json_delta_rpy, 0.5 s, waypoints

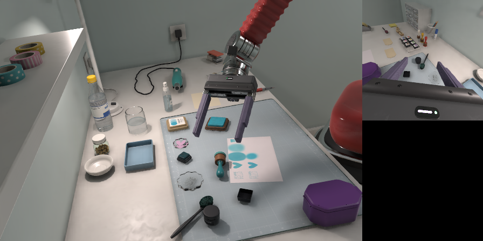R 345 549 167, -16 84 -52, 99 16 -5, 100. Camera -9 1098 598, 56 -66 -50, -80 -59 -12

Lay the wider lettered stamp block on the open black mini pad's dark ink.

{"arm": {"position": {"x": 73.6, "y": 17.3, "z": -80.1}, "rotation": {"roll": -9.1, "pitch": -4.7, "yaw": -0.3}}}
